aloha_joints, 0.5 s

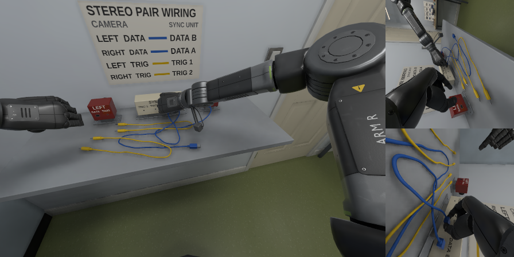R joints 128 22 -138 89 67 0 -4, 652 -47 54, 77 2 -64, 0 100 3, 3, tips 15 34 123, 16 59 124, 7 45 63, -10 44 55, -22 42 51. L joints 87 69 -59 114 98 -56 -60, 513 235 133, 71 0 -70, -1 100 -1, 10, tips 15 -29 124, 15 -65 125, 6 -44 74, -10 -40 66, -22 -39 60. Torso joints 230. Base. Camera 128 -20 396, 73 -20 -65, -24 -97 3
[1.521, 1.205, -1.034, 1.985, 1.709, -0.978, -1.054, 0.11, 0.015, -0.029, 0.124, 0.015, -0.065, 0.125, 0.006, -0.044, 0.074, -0.010, -0.040, 0.066, -0.022, -0.039, 0.060, 2.227, 0.389, -2.407, 1.559, 1.164, 0.004, -0.075, 0.03, 0.015, 0.034, 0.123, 0.016, 0.059, 0.124, 0.007, 0.045, 0.063, -0.010, 0.044, 0.055, -0.022, 0.042, 0.051, 0.230, 0.000, 0.000, 0.000]

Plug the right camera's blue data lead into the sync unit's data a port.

[1.521, 1.204, -1.034, 1.984, 1.709, -0.978, -1.055, 0.11, 0.015, -0.029, 0.124, 0.015, -0.065, 0.126, 0.006, -0.043, 0.074, -0.010, -0.040, 0.066, -0.021, -0.039, 0.060, 2.245, 0.356, -2.457, 1.530, 1.178, 0.049, -0.052, 0.00, 0.019, 0.065, 0.108, 0.022, 0.030, 0.110, 0.007, 0.044, 0.063, -0.010, 0.043, 0.056, -0.022, 0.042, 0.051, 0.230, 0.000, 0.000, 0.000]
